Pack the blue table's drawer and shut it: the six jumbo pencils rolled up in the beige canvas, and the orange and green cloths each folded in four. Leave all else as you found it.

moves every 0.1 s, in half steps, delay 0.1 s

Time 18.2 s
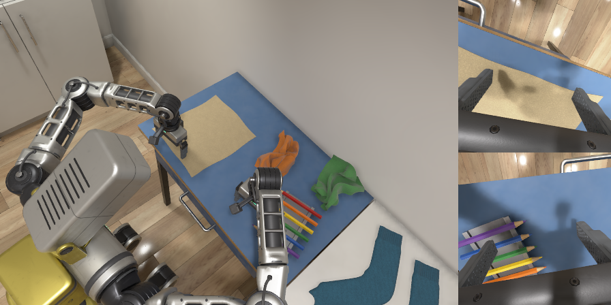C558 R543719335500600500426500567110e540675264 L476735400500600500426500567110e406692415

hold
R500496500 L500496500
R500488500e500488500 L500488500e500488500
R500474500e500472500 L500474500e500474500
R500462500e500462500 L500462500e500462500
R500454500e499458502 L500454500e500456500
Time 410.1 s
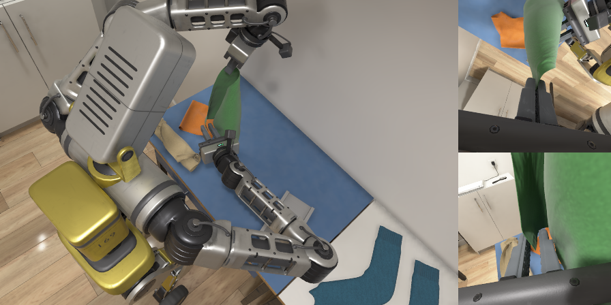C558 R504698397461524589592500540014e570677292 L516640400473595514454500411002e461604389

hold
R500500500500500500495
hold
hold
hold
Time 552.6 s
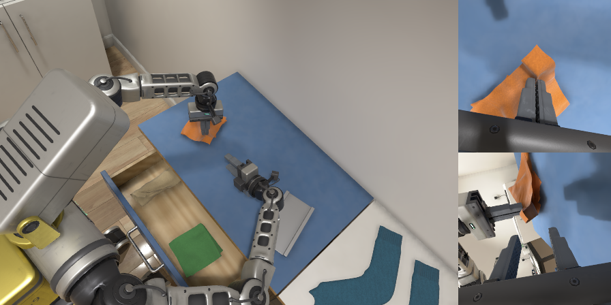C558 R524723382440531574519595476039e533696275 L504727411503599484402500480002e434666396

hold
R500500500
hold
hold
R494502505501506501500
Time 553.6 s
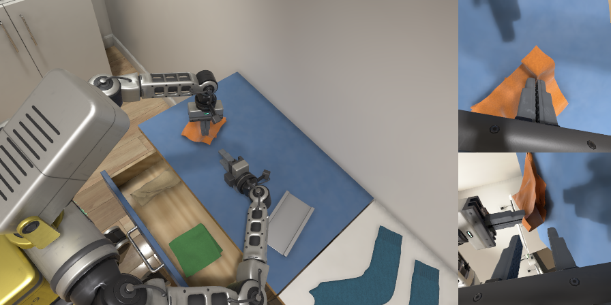C558 R517724388453529583514596475036e532698272 L504727410503598483402500480002e434666396

R468504527504524502500
R470502527503522503500
R476502527501514501500
R483502526501506501497
R488504525500502500497
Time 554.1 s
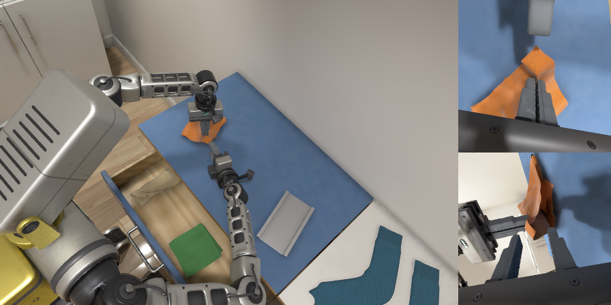C558 R509725396466526590509597476033e532698275 L504727410503598483402500480002e434666396

R489504526
R489504526
R490504525
R493502520
R497502514
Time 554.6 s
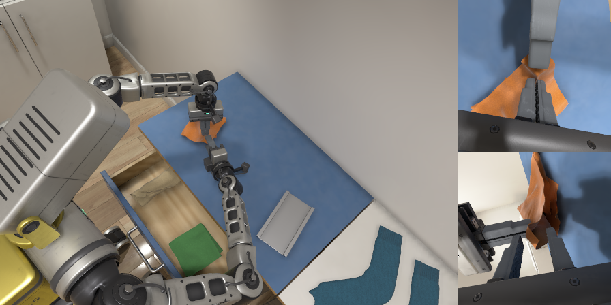C558 R507726402466526590509597476033e530698281 L504727410503598483402500480002e434666396

R498502507
hold
hold
R500500500500500500492
hold
hold
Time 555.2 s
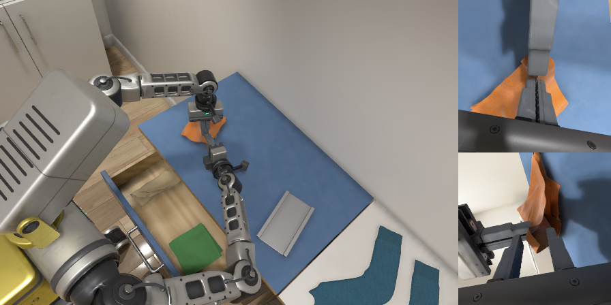C558 R507726404466526590509597475025e530699283 L504727410503598483402500480002e434666396

hold
R500500500500500500492
hold
hold
hold
R500500500500500500491
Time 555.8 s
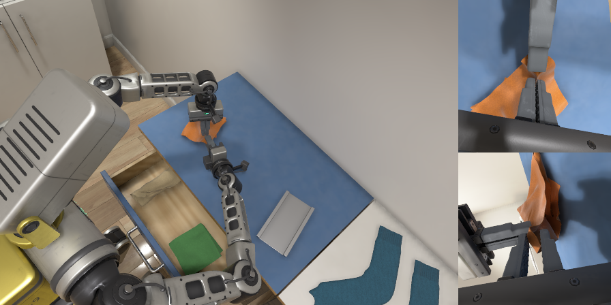C558 R507726404466526590509597475017e530699283 L504727410503598483402500480002e434666396

hold
hold
R499502499500500500495
hold
hold
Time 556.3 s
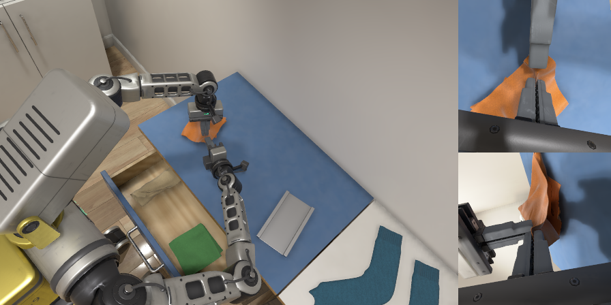C558 R506726403466526590509597476002e530699283 L504727410503599483402500480002e434666396

hold
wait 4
L500500500500500500517
hold
hold
hold
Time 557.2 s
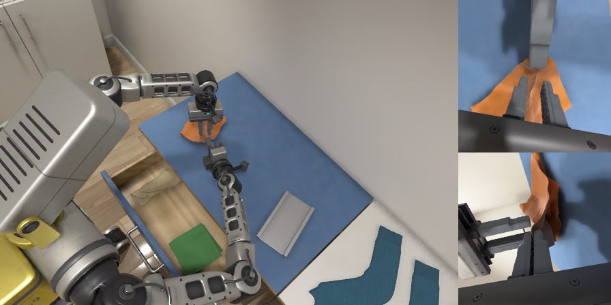C558 R506726404466526590509597476002e530699283 L504727410503599483402500480019e434666396

L499494501500500500505
L498482504
L497466506499500499506
L494452508499498499500
L484450509493494495500
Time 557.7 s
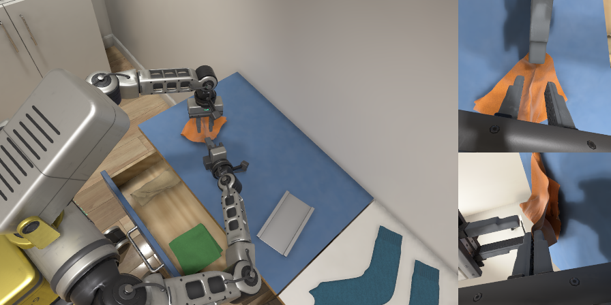C558 R506726404466526590509597476002e530699283 L503720411504598483402501480030e433662397

L473460512483488491500
R500498500499500499500 L464472511477484486503
R503494497496500496500 L460476510475482485500
R506488492495498491500 L461474508475480485500
R508484485491498487500 L461474508475480485500
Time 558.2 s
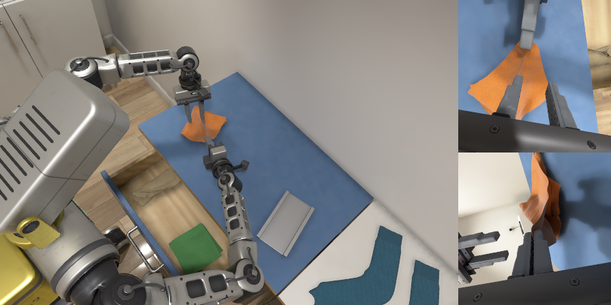C558 R507724403467529590513596474002e532694283 L494711414520592466407507464033e415662408

R511480482487496482500 L463476507474482483500e427508526
R512474478484496479500 L466478504474482483500
R514470474481494477500 L474480502475484485503
R518468473480494475500 L482484498474486483500
R517468474481494474500e498374515 L489488497473486482500
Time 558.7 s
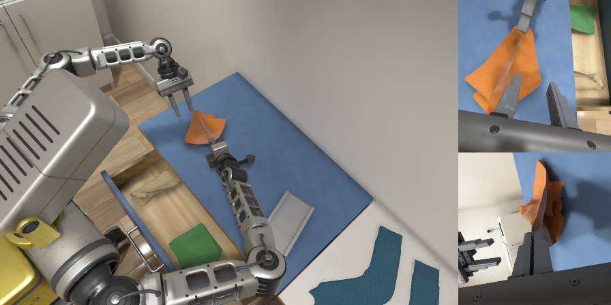C558 R511717396471548583532586461002e539665285 L486705415540577450416510447036e398666413

R515468478483492472500e491396514 L490488498474486483500
R514468482486488472500 L490486495474488483500
R509472483490482474500 L492488494474488480500
R506472486491480476500 L492490494474486480503
R506470489491480476500 L490488495474486483500
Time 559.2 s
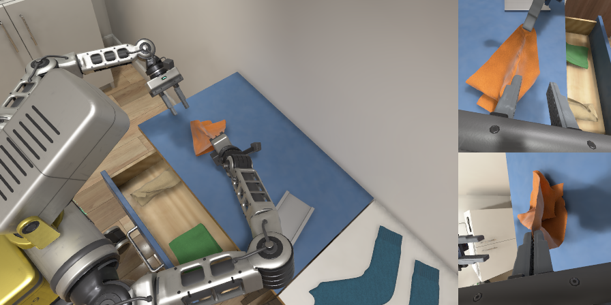C558 R514709391475564572558570457002e538648285 L484702414559554440425510434039e387674414

R506470489493480474500 L492486497474488483500
R508470488493480474500 L493488495474488483500
R508470488491480476500 L492488497473486482500
R508468490494480476500 L492488497473486482500
R508470490494480476500 L492490497478488485500
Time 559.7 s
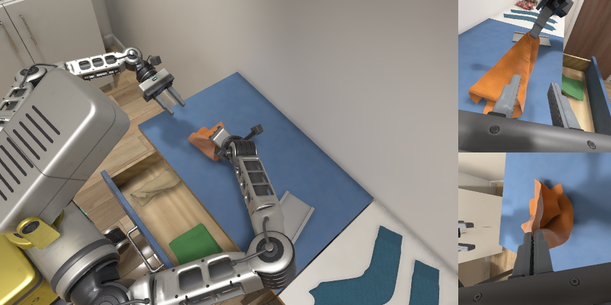C558 R516700388479575563580550467002e537642284 L481698413574527438435503424039e377681411

R508470490491482476500 L493492498485492489500
R508470490491482476500 L497494500490496492500
R508470490493480474500 L499498501
R509470489493480474500
R509468489493480474500
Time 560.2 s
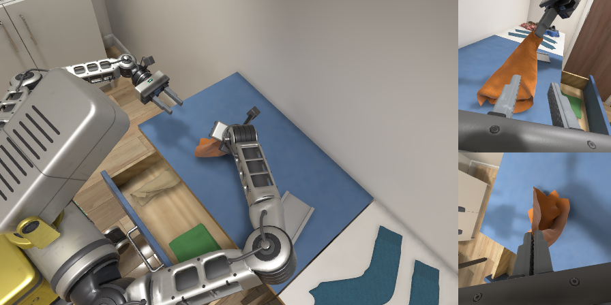C558 R518692385488583554594527480002e534635284 L480697412578518440439500421039e374684410

R508468490491480476500
R508468490491480476500
R508470490493480477500
R508470490494478478500
R505478493494480484500
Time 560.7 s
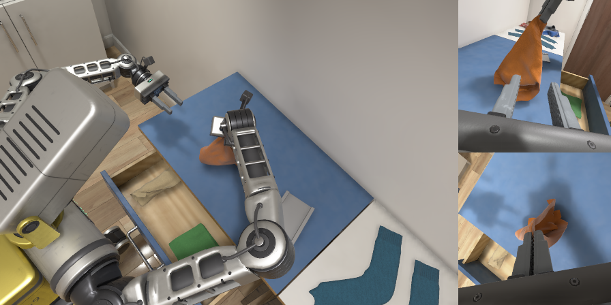C558 R520683382497588546600504499002e532629285 L480697412578518440439500421039e374684410

R501490499
hold
hold
hold
R502488496499488493500
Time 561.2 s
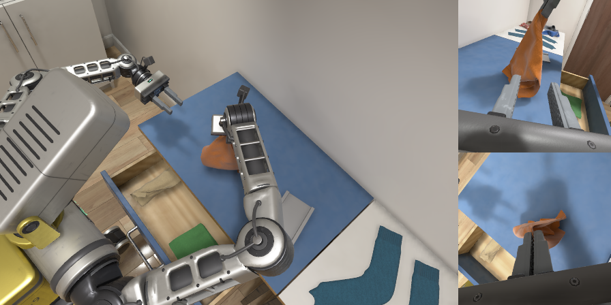C558 R520682382498589545600501503002e531629286 L480697412578518440439500421039e374684410

R505476493495476486500
R506470492494472484500
R505472493492472485500
R505472493492472485500e488484505
R505472493494472484500
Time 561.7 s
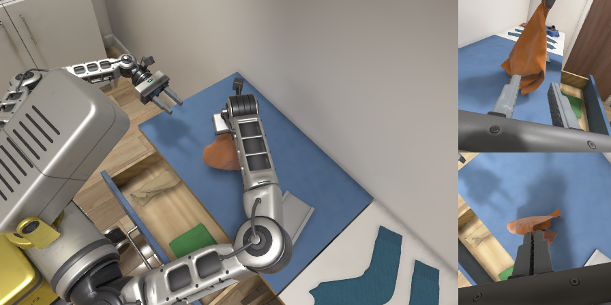C558 R522675380500592539595488528002e529626286 L480697412578518440439500421039e374684410

R505472493492472483500
R505472493491472484500
R505472493492472485500
R505472493494472484500
R507472493494472484500
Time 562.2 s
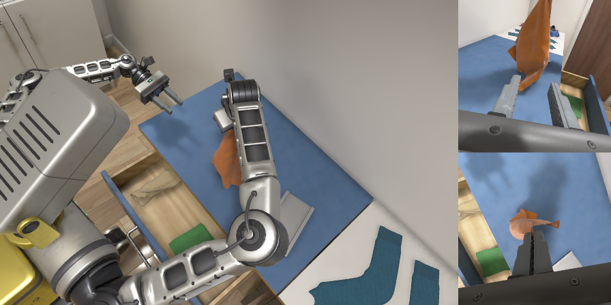C558 R523667378504594534583478551002e527624288 L480697412578518440439500421039e374684410

R507472493494472484500
R506472495494472484500
R504474496492474485500
R503474494491474484500
R506474495492472483500
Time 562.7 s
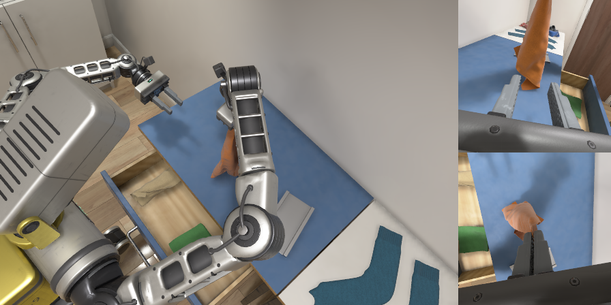C558 R525659376510595528560471574002e524621290 L480697412578518440439500421039e374684410

R504476496494472484500
R504476496492472485500
R504476496492472485500
R503478497492472485500
R503478497491472487500
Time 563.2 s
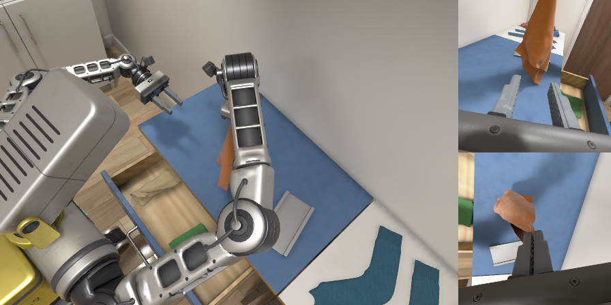C558 R526652375517595525533470590002e522618292 L480697412578518440439500421039e374684410

R503478497489472488500
R503480497491470490500
R500480497489470488500
R501480499489472488500
R500482500489472488500
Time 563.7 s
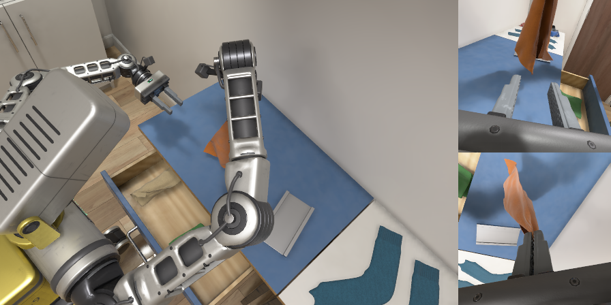C558 R526647374521595521504478597002e519617294 L480697412578518440439500421039e374684410

R500484500488472490500
R501484499488472490500
R501484499489472488500e486488505
R500484500491470490500
R500482500491472490500
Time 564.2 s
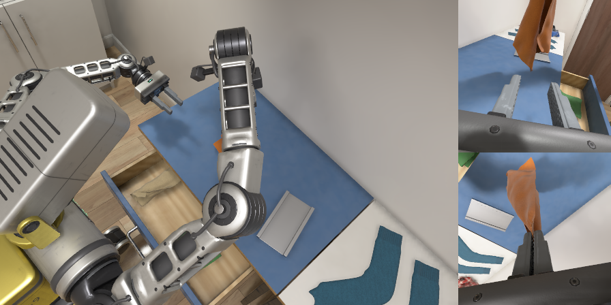C558 R527642374526595517478488597002e516615297 L480697412578518440439500421039e374684410

R501484501491474490500
R501486501492478491500
R500490500493482493500
R500492500495486494500
R500494500496490496500
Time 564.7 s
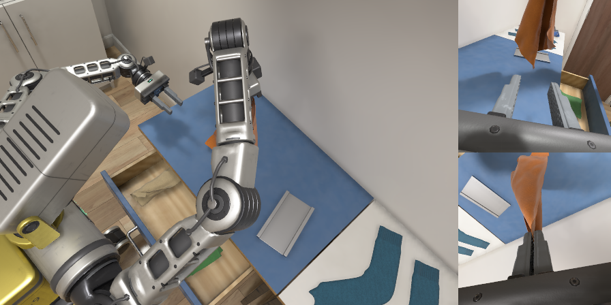C558 R527639374530594516456499590002e513613299 L480697412578518440439500421039e374684410

hold
hold
hold
hold
hold
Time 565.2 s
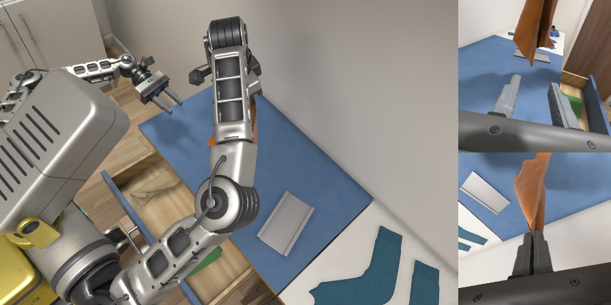C558 R527638374530594516454500589002e513613299 L480697412578518440439500421039e374684410

hold
hold
hold
hold
hold
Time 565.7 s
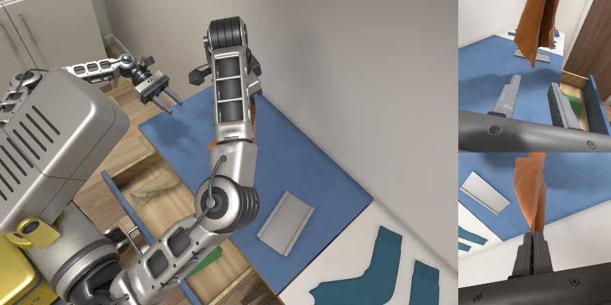C558 R527638374530594516454500589002e513613299 L480697412578518440439500421039e374684410

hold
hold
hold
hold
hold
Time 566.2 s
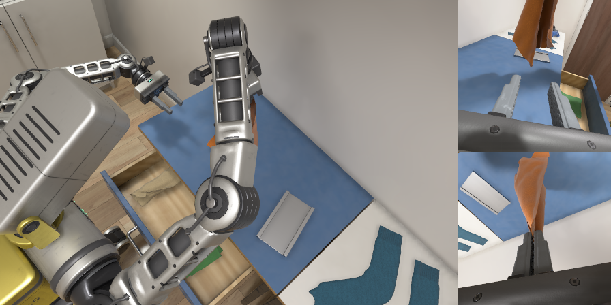C558 R527638374530594516454500589002e513613299 L480697412578518440439500421039e374684410

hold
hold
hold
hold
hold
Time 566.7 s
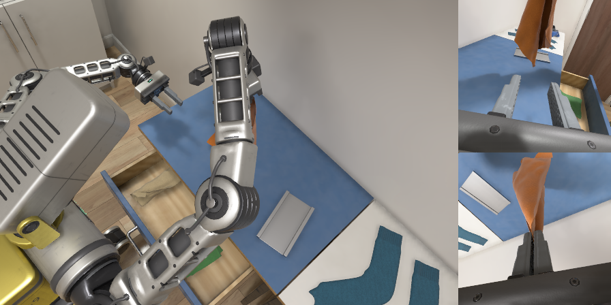C558 R527638374530594516454500589002e513613299 L480697412578518440439500421039e374684410

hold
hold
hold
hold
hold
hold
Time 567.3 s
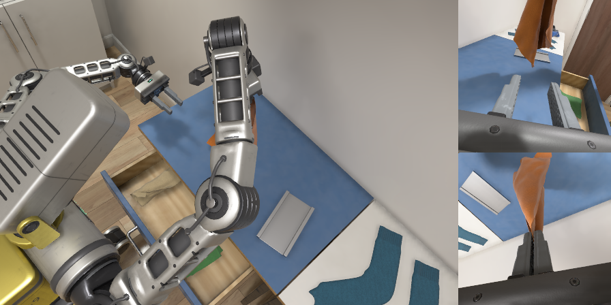C558 R527638374530594516454500589002e513613299 L480697412578518440439500421039e374684410

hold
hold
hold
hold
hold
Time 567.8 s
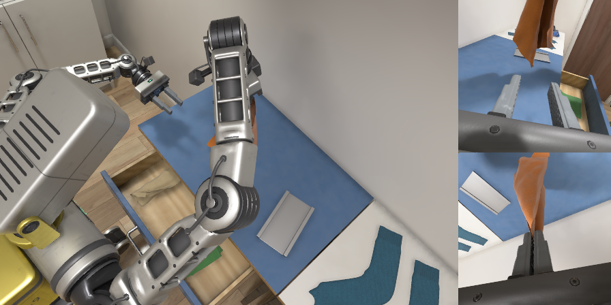C558 R527638374530594516454500589002e513613299 L480697412578518440439500421039e374684410

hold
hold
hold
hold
L506498492
L511498482
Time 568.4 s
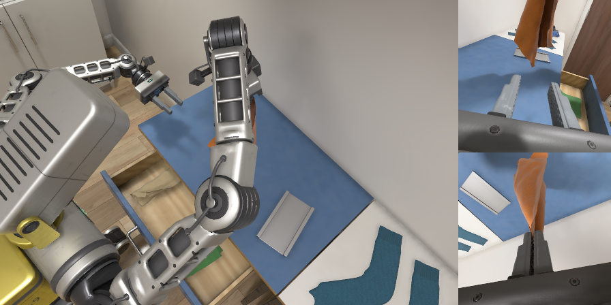C558 R527638374530594516454500589002e513613299 L480697412578518440439500421039e375684410

L520496468499502499500
L527496462
L532494455499502499500e515500502
L533494451499504499500e518500502
L534494448499504499500e520504501
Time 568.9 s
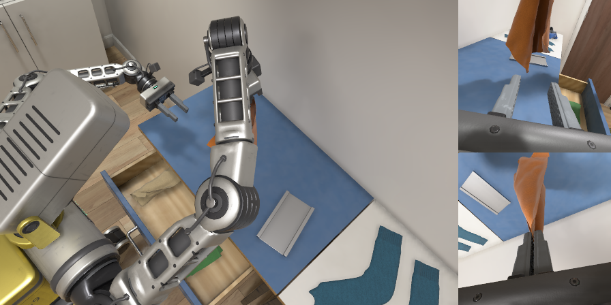C558 R527638374530594516454500589002e513613299 L487696402577516438437500422039e378684411

L534494448499502499500e523506501
L532494452499502499500e524506500
R500500500 L529494457499502499500e524504500
L523496468499502499500
L514498479
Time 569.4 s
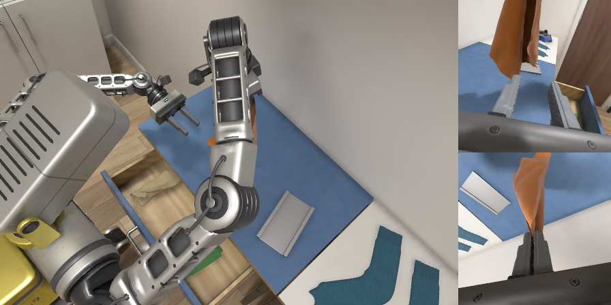C558 R527638374530594516454500589002e513613299 L495694390576515436436500424039e383686411

L506500489
hold
hold
hold
hold
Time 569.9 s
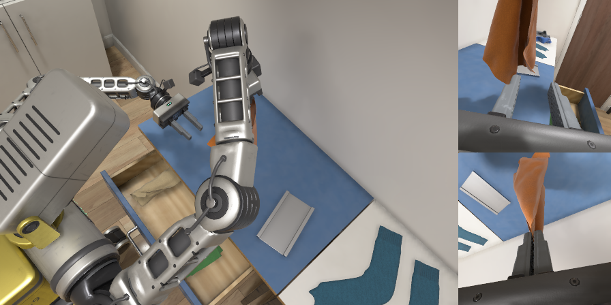C558 R527638374530594516454500589002e513613299 L497694387575514436435500424039e385686410

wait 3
L501500499496500504500
L504500496490498507500
L509498495483494511500
L510500491478492515500
L512498489477492516500
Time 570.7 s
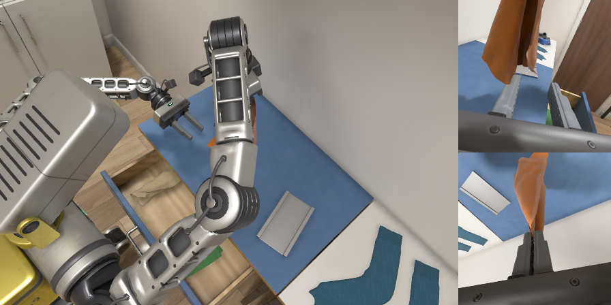C558 R527638374530594516454500589002e513613299 L498694386576513437438488423039e385686410

L513500491475492517500
L513500491475492517500
L513500491477492516497
L512500492477492516500
L512500492477492516500
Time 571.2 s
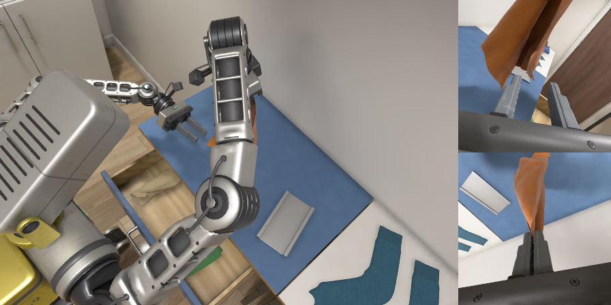C558 R527638374530594516454500589002e513613299 L502694384579511440448461424036e387685411

L513500488482494513500
L518502487488496508500
L521502484493498504500
L523504484
L523502484
